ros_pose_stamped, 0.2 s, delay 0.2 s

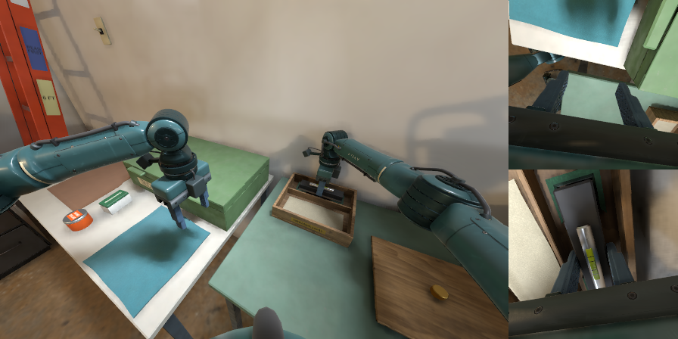R 639 -225 41, 0 0 -100, 90 -44 0, 36. L 390 170 163, 0 0 -100, 90 -43 0, 65. Base. Camera 118 5 482, 82 5 -56, 6 -100 0
right_pose: {position: {x: 0.6391, y: -0.2247, z: 0.0413}, orientation: {x: 0.848, y: 0.530, z: -0.002, w: 0.000}}
right_gripper: {position: 0.0358}
left_pose: {position: {x: 0.3905, y: 0.1695, z: 0.1630}, orientation: {x: -0.846, y: -0.532, z: 0.001, w: 0.001}}
left_gripper: {position: 0.0654}
base: {forward: 0.0000, left: 0.0000, turn_left: 0.000}

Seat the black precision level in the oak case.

right_pose: {position: {x: 0.6384, y: -0.2241, z: 0.0288}, orientation: {x: 0.848, y: 0.530, z: -0.002, w: 0.001}}
right_gripper: {position: 0.0000}
left_pose: {position: {x: 0.3899, y: 0.1699, z: 0.1632}, orientation: {x: -0.846, y: -0.532, z: 0.001, w: 0.001}}
base: {forward: -0.0001, left: 0.0000, turn_left: 0.000}
